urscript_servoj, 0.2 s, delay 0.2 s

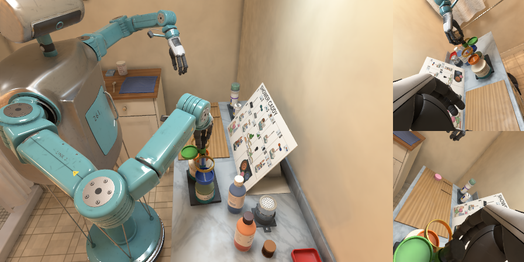R joints 80 44 -70 101 89 -67 -11, 482 -122 262, -1 -1 -100, 41 91 -1, 38, tips 15 20 124, 21 74 126, 4 73 126. L joints 92 79 -75 114 111 -69 -25, 402 299 321, 0 0 -100, -50 87 1, 37, tips 15 -21 125, 21 -73 126, 4 -73 126. Torso joints 398. Base. Camera 448 -692 787, 2 76 -65, 100 -5 -3
servoj([1.3997, 0.7602, -1.2188, 1.7682, 1.5592, -1.1659, -0.1911]) # right
rq_move(155) # right
set_thumb([0.015, 0.020, 0.124]) # right
set_index([0.021, 0.074, 0.126]) # right
set_middle([0.004, 0.073, 0.126]) # right
servoj([1.6115, 1.3830, -1.3081, 1.9974, 1.9344, -1.2058, -0.4442]) # left
rq_move(156) # left
set_thumb([0.015, -0.021, 0.125]) # left
set_index([0.021, -0.073, 0.126]) # left
set_middle([0.004, -0.073, 0.126]) # left
set_torso([0.398])
set_base([0.000, 0.000, 0.0000])

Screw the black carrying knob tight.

servoj([1.4254, 0.4992, -1.1643, 1.2677, 1.9244, -1.6189, -1.2385]) # right
rq_move(214) # right
set_thumb([0.015, 0.026, 0.124]) # right
set_index([0.021, 0.066, 0.126]) # right
set_middle([0.004, 0.067, 0.126]) # right
set_thumb([0.015, -0.020, 0.125]) # left
set_base([0.000, 0.000, 0.0002])
